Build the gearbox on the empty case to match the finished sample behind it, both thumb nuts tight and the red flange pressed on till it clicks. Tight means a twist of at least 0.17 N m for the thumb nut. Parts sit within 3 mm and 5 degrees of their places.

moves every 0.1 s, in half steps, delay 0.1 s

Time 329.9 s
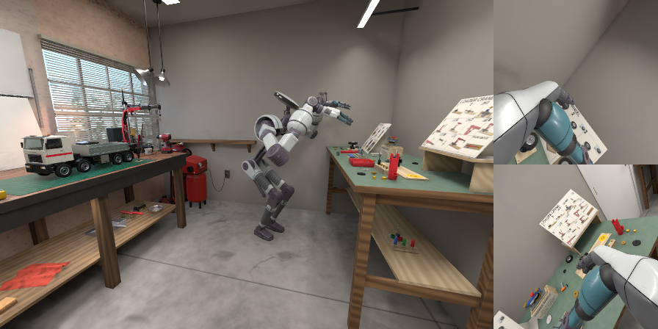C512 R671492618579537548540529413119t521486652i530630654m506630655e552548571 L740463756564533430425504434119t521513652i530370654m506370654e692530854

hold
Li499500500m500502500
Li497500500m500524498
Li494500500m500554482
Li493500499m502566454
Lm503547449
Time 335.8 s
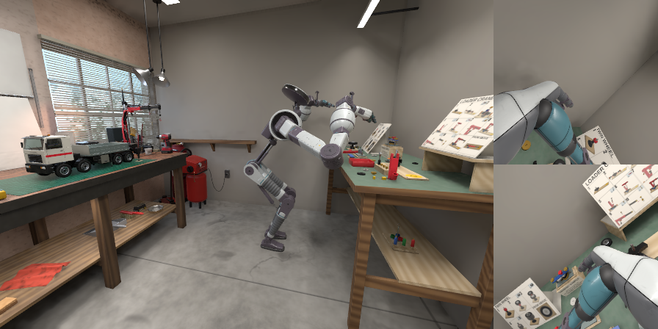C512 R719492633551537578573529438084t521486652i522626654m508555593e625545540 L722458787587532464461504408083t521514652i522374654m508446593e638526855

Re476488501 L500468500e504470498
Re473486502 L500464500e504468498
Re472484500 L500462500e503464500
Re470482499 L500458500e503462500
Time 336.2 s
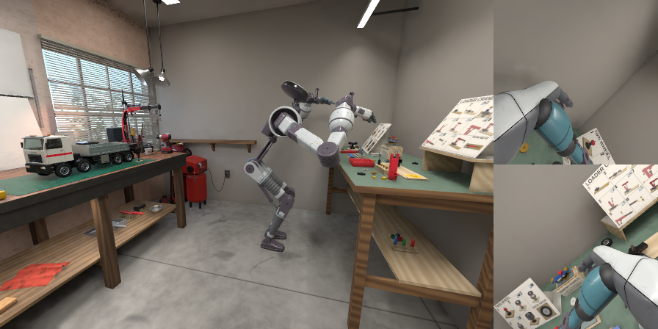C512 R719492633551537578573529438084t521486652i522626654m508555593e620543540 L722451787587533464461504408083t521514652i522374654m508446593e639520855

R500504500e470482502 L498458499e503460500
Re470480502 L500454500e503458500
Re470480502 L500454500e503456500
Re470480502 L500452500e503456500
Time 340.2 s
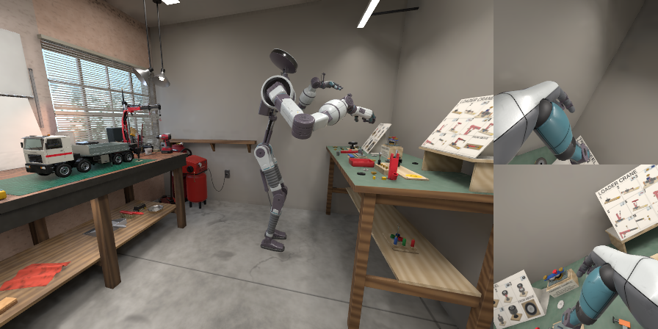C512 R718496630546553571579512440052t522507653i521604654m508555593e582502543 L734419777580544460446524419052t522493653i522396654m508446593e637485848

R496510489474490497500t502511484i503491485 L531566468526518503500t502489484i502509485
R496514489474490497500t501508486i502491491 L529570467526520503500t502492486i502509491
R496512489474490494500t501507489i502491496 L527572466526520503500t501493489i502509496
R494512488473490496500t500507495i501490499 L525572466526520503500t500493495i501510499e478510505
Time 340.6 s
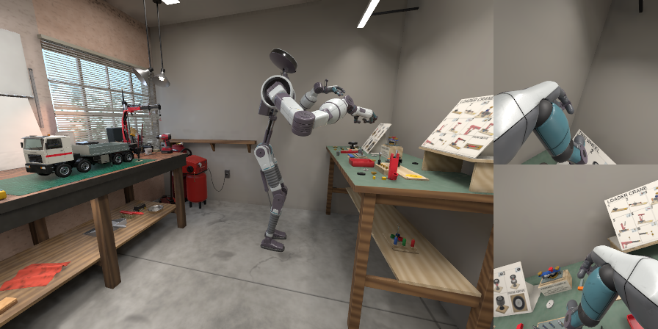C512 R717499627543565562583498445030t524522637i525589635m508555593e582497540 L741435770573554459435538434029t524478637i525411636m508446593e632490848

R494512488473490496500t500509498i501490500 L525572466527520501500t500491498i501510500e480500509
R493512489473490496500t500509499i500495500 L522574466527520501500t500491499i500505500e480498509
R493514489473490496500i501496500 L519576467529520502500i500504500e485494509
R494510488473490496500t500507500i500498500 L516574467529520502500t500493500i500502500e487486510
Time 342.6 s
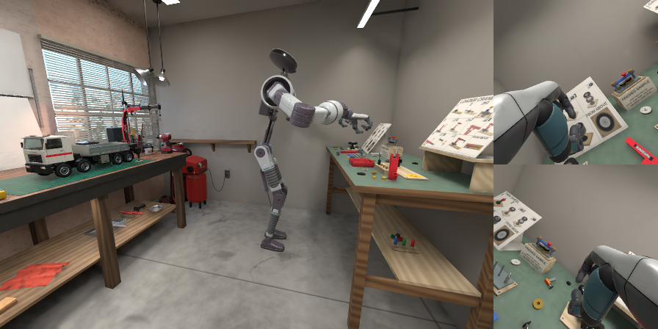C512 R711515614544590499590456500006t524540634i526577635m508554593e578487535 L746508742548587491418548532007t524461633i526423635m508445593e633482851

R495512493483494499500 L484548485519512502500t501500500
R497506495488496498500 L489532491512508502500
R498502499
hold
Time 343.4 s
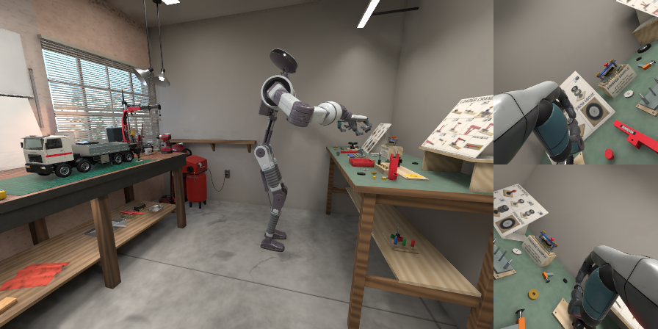C512 R709517609544589490590457507006t524540633i526577635m508554593e576486534 L743518743544590498419541543007t524461633i526423635m508445593e634483851

R449498413505516504500 L506500602497482507500e476374540
R452496416503516502500 L507496597496482505500e481358533
R456502424503514502500 L505502586498484503500e496346517
R459502426502514501500 L509500584499484502500e506340505
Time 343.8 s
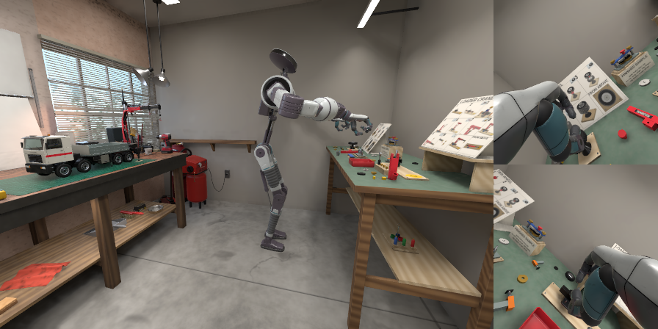C512 R699517592541591488591459496006t524540633i526577635m508554593e562476529 L744518762541591500413539532007t524461633i526423635m508445593e629458859

R455500415501516498500 L511498596501482498500e498348496
R447500409500518497500 L507500603501482496500
R444502407498518496500 L505504609499480494500
R446494408497518495500 L507500610501480496500
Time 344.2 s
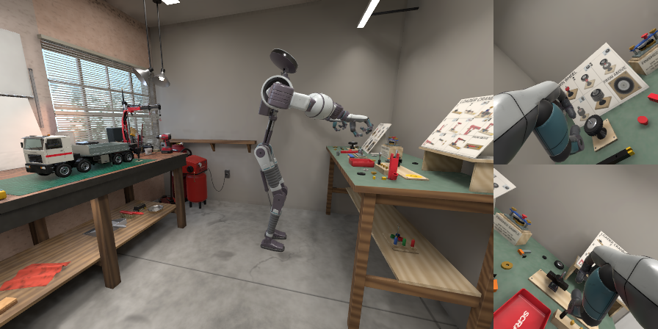C512 R689518575540590484589458486006t524540633i526577635m508554593e547464527 L746518781543590505411541521007t524461633i526423635m508445593e629429859

R446500408497518498500 L506516607501480498500
R448504408497518500500 L510528603500480503500
R450514406499518504500 L512544597498480509500
R451524407502518507500 L511558588495480516500
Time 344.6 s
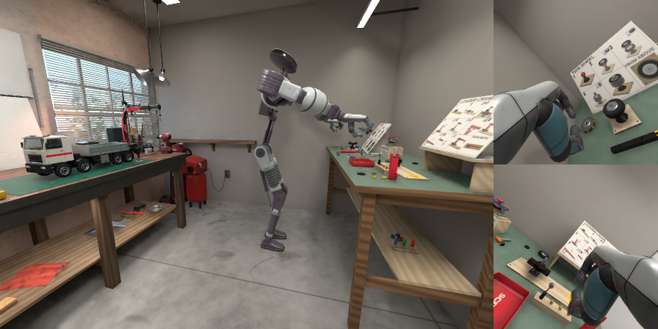C512 R678518555539589478586456475006t524540633i526577635m508554593e534448528 L748521803542590510409541508007t524461633i526423635m508445593e625420858

R453538411507518511500 L510576574491480521500e520524498
R458554421510518516500 L508586560491480524500
R465572431513520518500 L508594545489480527500
R475586444518520519500 L508596532488480528500
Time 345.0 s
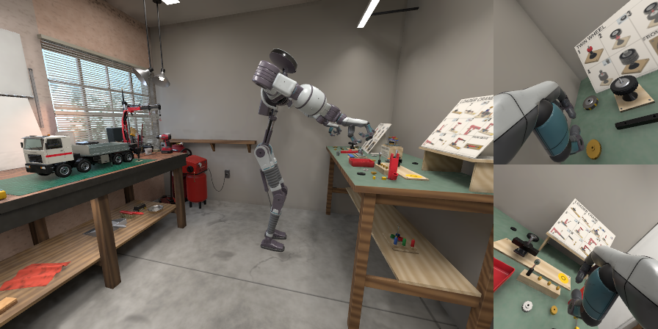C512 R668529537527594480586467460006t524540633i526577635m508554593e529439529 L749540819524597508403524491007t524461633i526423635m508445593e629427858

R482596458519518521500 L508594522488480528500
R487600469521518522500 L506586515490484525500
R492598478521518522500 L504572508492490519500
R497588485519514521500 L503550502497494510500
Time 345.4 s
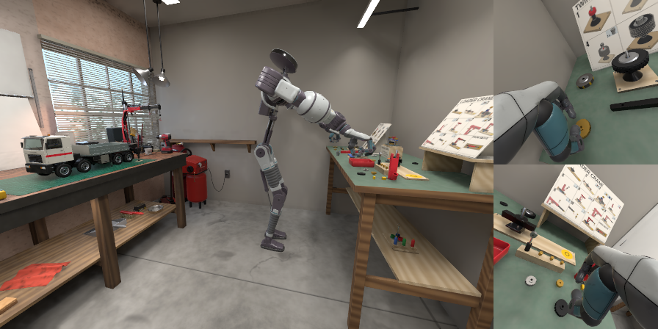C512 R665547530512599490584484447006t524540633i526577635m508554593e532445528 L750556822506600502402507480007t524461633i526423635m508445593e629445859

R499574492513510516500 L500526500499498504500
R499552494505506509500
R500526497502502504500
R498508499
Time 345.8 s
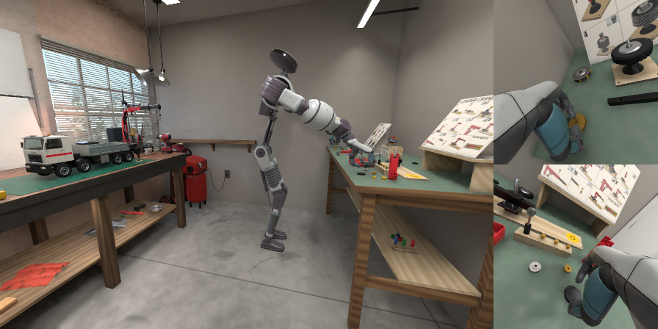C512 R664561529503600498581497442006t524540633i526577635m508554593e537456528 L750561822503600501402503478007t524461633i526423635m508445593e628457859

hold
hold
hold
L509488505
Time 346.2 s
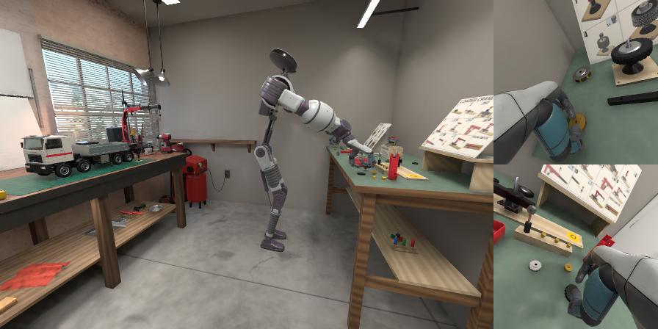C512 R664561529502600498581497442006t524540633i526577635m508554593e538457528 L750561822503600501402503478007t524461633i526423635m508445593e628457859

L517480511
L516492512
L508514509
L503518505
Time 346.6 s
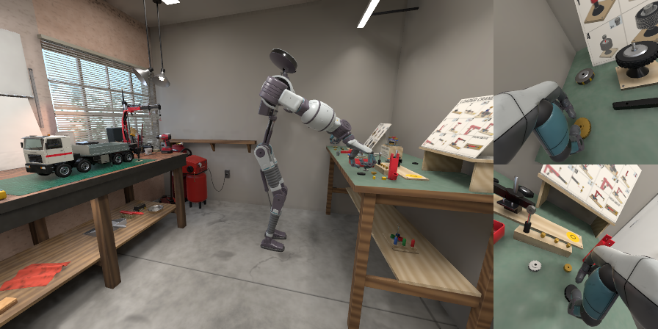C512 R664561529502600498581497442006t524540633i526577635m508554593e537457528 L752559824503600501402503478007t524461633i526423635m508445593e628457859

hold
hold
hold
R500500500
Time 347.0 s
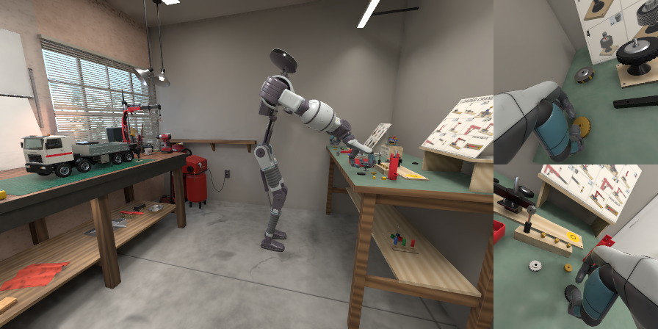C512 R664561529502600498581497442006t524540633i526577635m508554593e538457528 L753561825503600501402503478007t524461633i526423635m508445593e628460859

L500506500
L501510498
L501514498
L500512500
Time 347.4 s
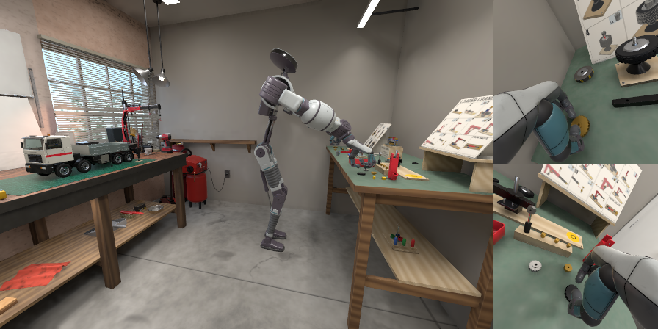C512 R664561529502600498581497442006t524540633i526577635m508554593e538457528 L753562824503600501402503478007t524461633i526423635m508445593e628461859

L498512499
L498512499
L500512500
L500512500
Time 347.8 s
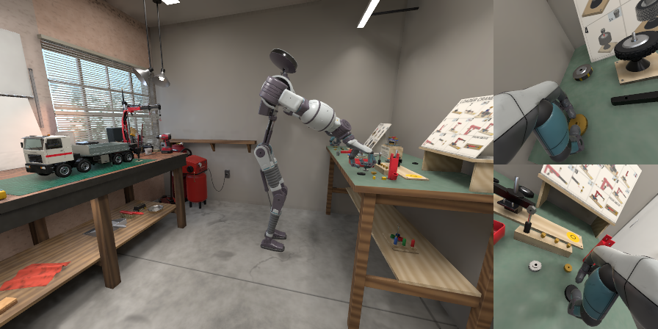C512 R664561529502600498581497442006t524540633i526577635m508554593e538457528 L752565824503600501402503478007t524461633i526423635m508445593e628464858

L500512500
L500512500
L500500500
hold
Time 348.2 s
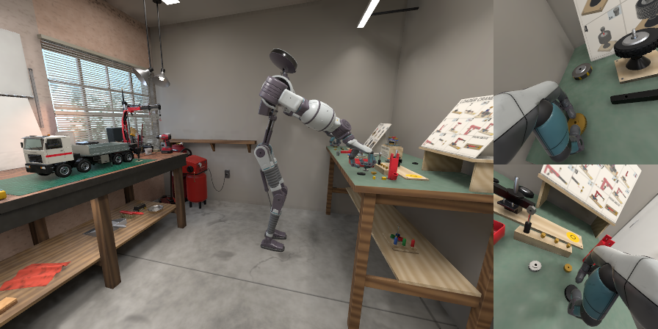C512 R664561529502600498581497442006t524540633i526577635m508554593e538457528 L753566824503600501402503478006t524461633i527423634m508445593e627466858

hold
hold
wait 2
L500500500
L500496500i500500501
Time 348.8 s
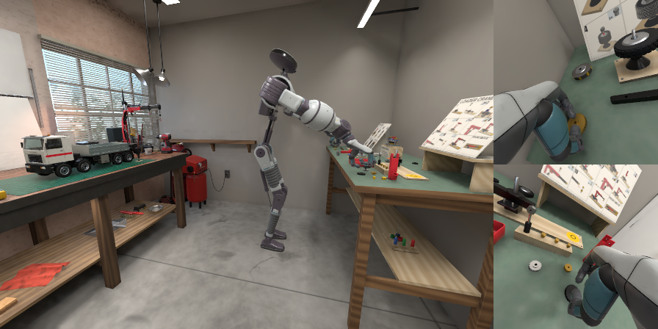C512 R664561529502600498581497442006t524540633i526577635m508554593e538457528 L753566824503600501402503478007t524461633i526423635m508445593e627465858

L500494500
L501494498500498497500
L501498496
L500504497500500500500
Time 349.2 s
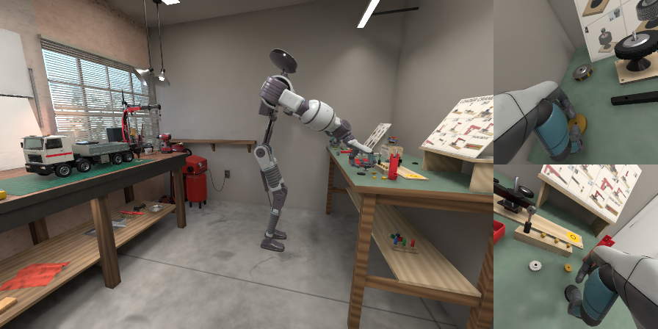C512 R664561529502600498581497442006t524540633i526577635m508554593e538457528 L753565824504600501403504477007t524461633i526423636m508445593e627464858

L500510500
L500512500
L500500500
hold
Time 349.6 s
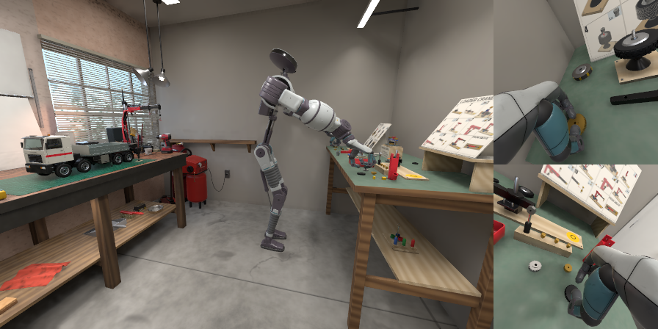C512 R664561529502600498581497442006t524540633i526577635m508554593e538457528 L753566824504600501403504478006t524461633i527423635m508445593e627466858

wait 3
Li500500499
Li500501499
Lt499496501i500505500
hold
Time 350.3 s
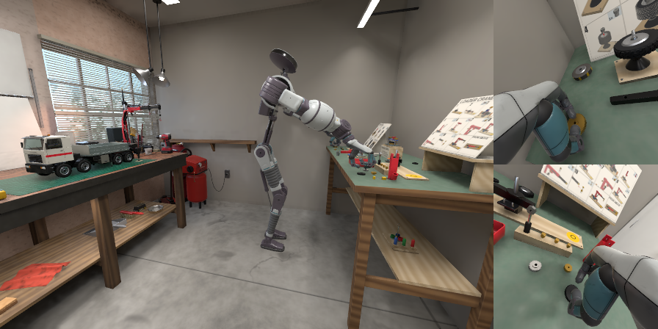C512 R664561529502600498581497442006t524540633i526577635m508554593e538457528 L753566824504600501403504478005t524460633i527424635m508445593e627465858

Lt500496500i501505500
L500502500t500496500i500505500
Li500500499
Lt500500499i500501499
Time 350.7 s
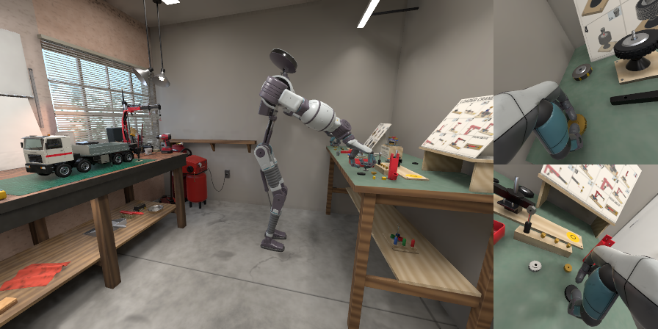C512 R664561529502600498581497442006t524540633i526577635m508554593e538457528 L753566824504600501403504478000t524457634i527428636m508445593e627466858

Lt501495496i501506496m500500497
Lt502491494i502512494m500501496
Lt502487493i503513493m500501496
Lm500500496
Lm500500496
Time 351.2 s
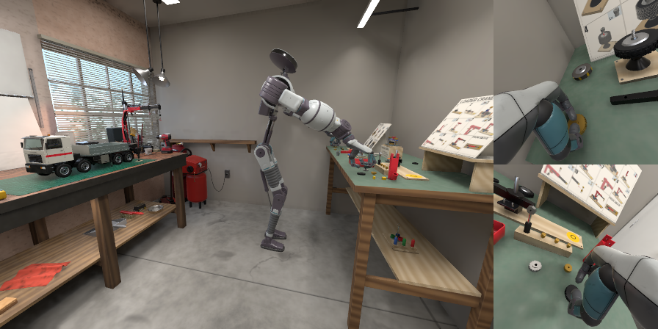C512 R664561529502600498581497442006t524540633i526577635m508554593e538457528 L753566824504600501403504478000t524457633i527429635m509446589e627466858

Li501513493m500500496
Lm500500496
hold
Lm500500496
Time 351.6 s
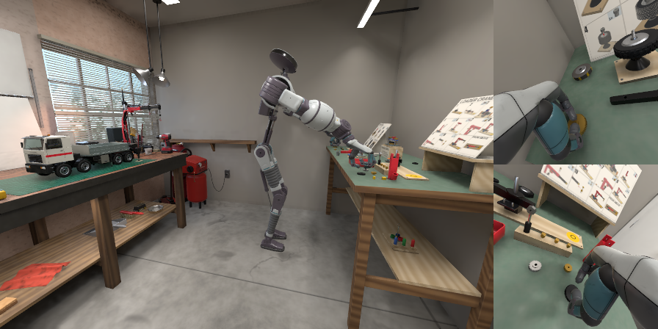C512 R664561529502600498581497442006t524540633i526577635m508554593e538457528 L753566824504600501403504478000t524457633i527429635m509446584e627466858

hold
L500500500m500499497
L500480497501500498500
L500450497502502497500
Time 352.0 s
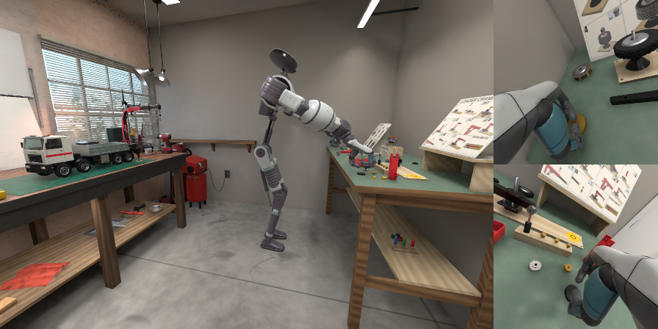C512 R664561529502600498581497442006t524540633i526577635m508554593e538457528 L753566824504600501403504478000t524457633i527429635m509446580e627466858

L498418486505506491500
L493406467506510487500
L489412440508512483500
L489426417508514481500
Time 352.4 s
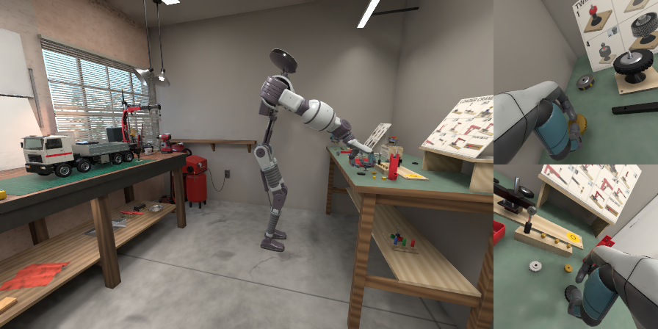C512 R664561529502600498581497442006t524540633i526577635m508554593e538457528 L752552821510599504402510481000t524457633i527429635m509445579e629448859

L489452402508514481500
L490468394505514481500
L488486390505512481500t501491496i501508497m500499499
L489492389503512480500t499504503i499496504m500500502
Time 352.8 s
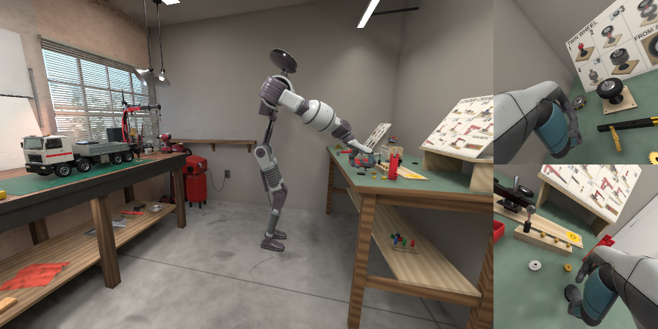C512 R664561529502600498581497442006t524540633i526577635m508554593e538457528 L751540802524597507403524492000t525451630i528436632m509445579e630443859

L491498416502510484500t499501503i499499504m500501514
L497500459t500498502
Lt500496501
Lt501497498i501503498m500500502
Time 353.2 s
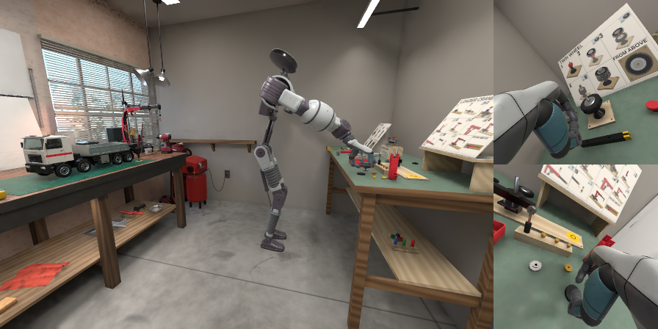C512 R664561529502600498581497442006t524540633i526577635m508554593e538457528 L749539786535594508406535498000t524452633i528434636m509446590e628460859

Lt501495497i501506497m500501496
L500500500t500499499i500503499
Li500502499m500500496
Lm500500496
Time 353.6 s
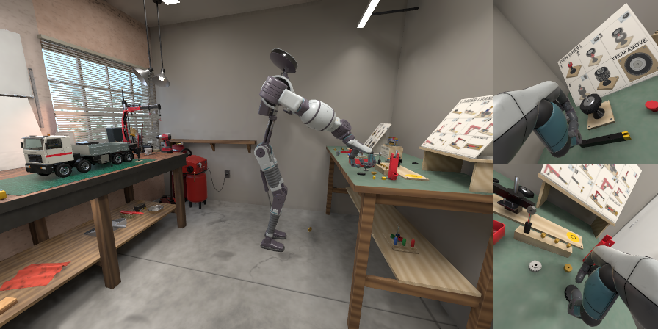C512 R664561529502600498581497442006t524540633i526577635m508554593e538457528 L749539786534594508406535498000t524451633i528435636m509447589e628460859

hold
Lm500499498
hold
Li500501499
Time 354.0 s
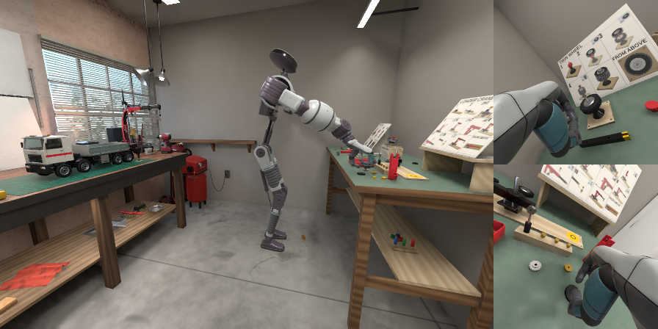C512 R664561529502600498581497442006t524540633i526577635m508554593e538457528 L749539786534594508406535498000t524451633i528435635m509446586e628460859

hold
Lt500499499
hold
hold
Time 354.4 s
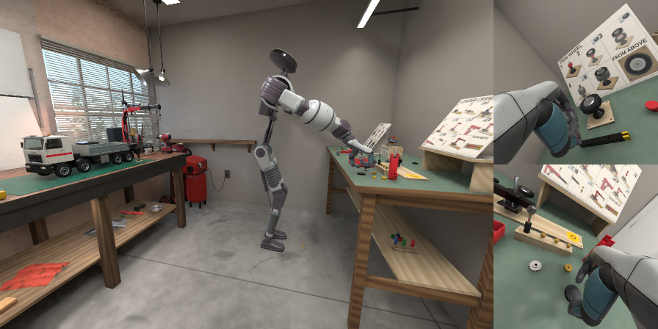C512 R664561529502600498581497442006t524540633i526577635m508554593e538457528 L749539786534594508406535498000t524451633i528435635m509445585e628460859

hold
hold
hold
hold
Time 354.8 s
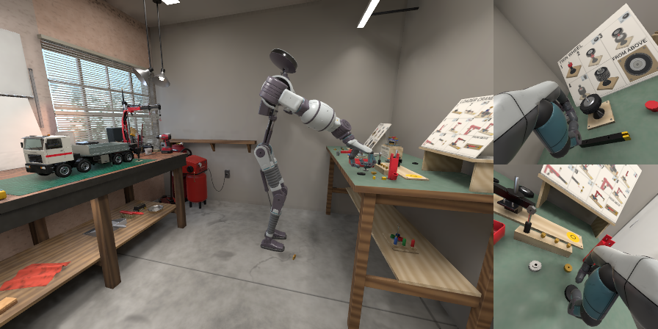C512 R664561529502600498581497442006t524540633i526577635m508554593e538457528 L749539786534594508406535498000t524452633i528435635m509445585e628460859

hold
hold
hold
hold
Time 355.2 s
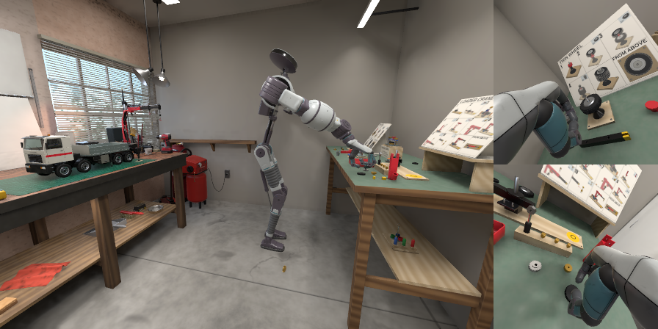C512 R664561529502600498581497442006t524540633i526577635m508554593e538457528 L749539786534594508406535498000t524452633i528435635m509445585e628460859

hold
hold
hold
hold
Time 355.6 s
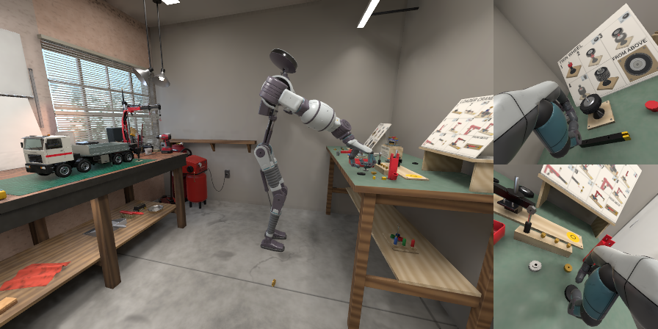C512 R664561529502600498581497442006t524540633i526577635m508554593e538457528 L749539786534594508406535498000t524452633i528435635m509445585e628460859

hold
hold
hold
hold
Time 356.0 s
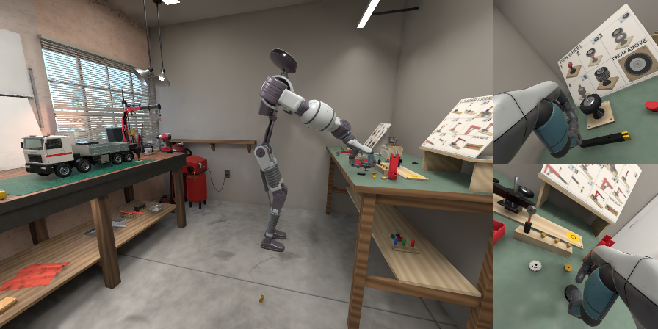C512 R664561529502600498581497442006t524540633i526577635m508554593e538457528 L749539786534594508406535498000t524452633i528435635m509445585e628460859

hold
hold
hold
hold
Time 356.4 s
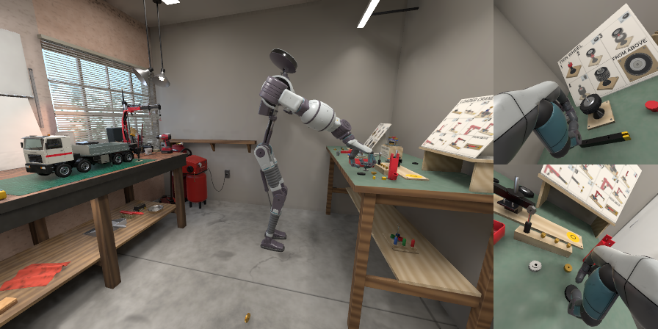C512 R664561529502600498581497442006t524540633i526577635m508554593e538457528 L749539786534594508406535498000t524452633i528435635m509445585e628460859

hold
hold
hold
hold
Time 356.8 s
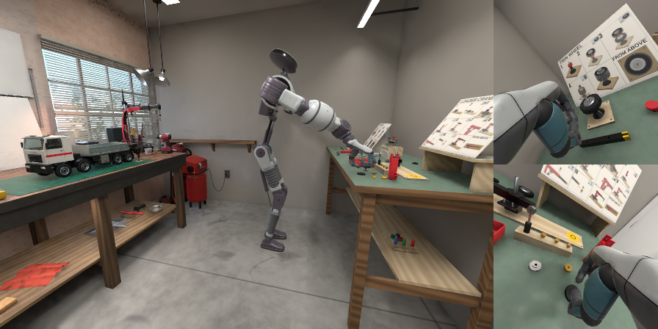C512 R664561529502600498581497442006t524540633i526577635m508554593e538457528 L749539786534594508406535498000t524452633i528435635m509445585e628460859

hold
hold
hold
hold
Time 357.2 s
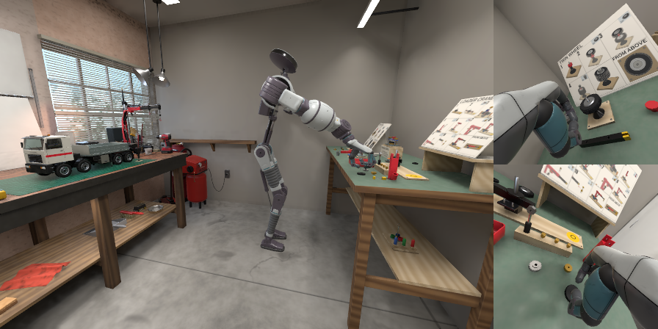C512 R664561529502600498581497442006t524540633i526577635m508554593e538457528 L749539786534594508406535498000t524452633i528435635m509445585e628460859

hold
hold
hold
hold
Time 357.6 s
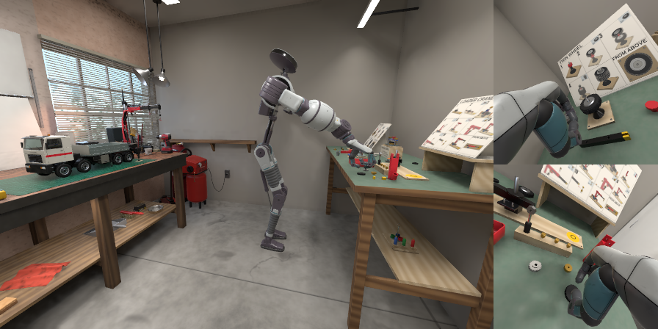C512 R664561529502600498581497442006t524540633i526577635m508554593e538457528 L749539786534594508406535498000t524452633i528435635m509445585e628460859

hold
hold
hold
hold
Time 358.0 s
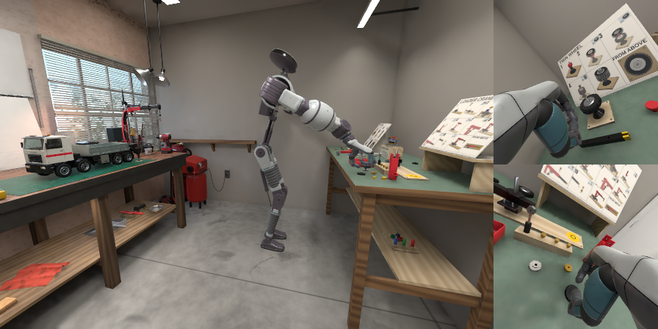C512 R664561529502600498581497442006t524540633i526577635m508554593e538457528 L749539786534594508406535498000t524452633i528435635m509445585e628460859

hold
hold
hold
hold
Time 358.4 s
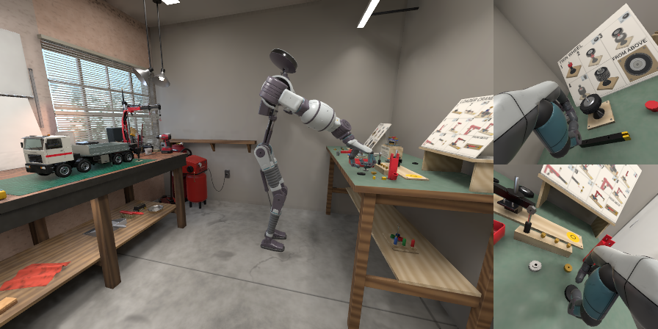C512 R664561529502600498581497442006t524540633i526577635m508554593e538457528 L749539786534594508406535498000t524452633i528435635m509445585e628460859

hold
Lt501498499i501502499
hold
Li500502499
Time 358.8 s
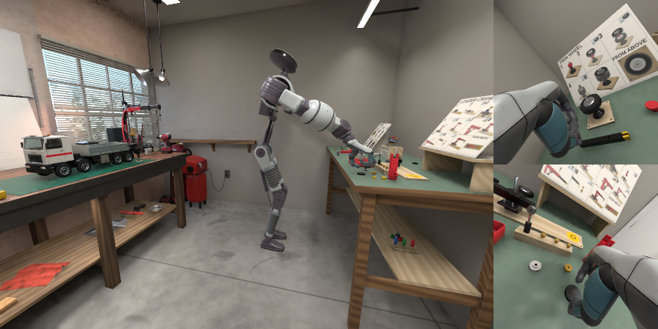C512 R664561529502600498581497442006t524540633i526577635m508554593e538457528 L749539786534594508406535498000t524451633i528435635m509445585e628460859

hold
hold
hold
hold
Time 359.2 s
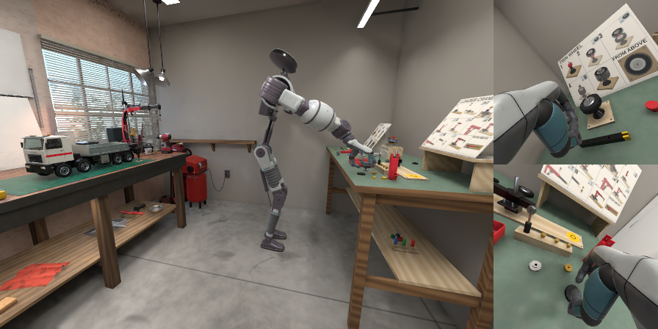C512 R664561529502600498581497442006t524540633i526577635m508554593e538457528 L749539786534594508406535498000t524451633i528435635m509445585e628460859

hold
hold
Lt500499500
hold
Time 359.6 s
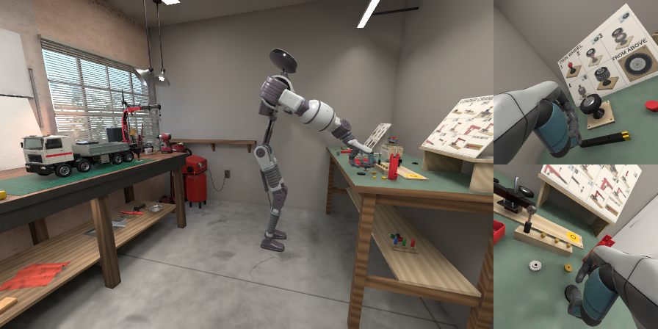C512 R664561529502600498581497442006t524540633i526577635m508554593e538457528 L749539786534594508406535498000t524451633i528435635m509445585e628460859

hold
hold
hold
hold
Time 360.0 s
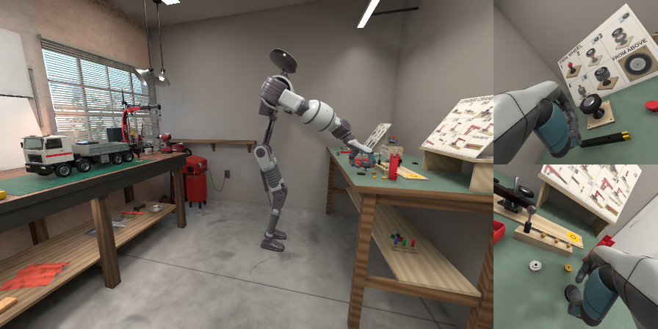C512 R664561529502600498581497442006t524540633i526577635m508554593e538457528 L749539786534594508406535498000t524452633i528435635m509445585e628460859

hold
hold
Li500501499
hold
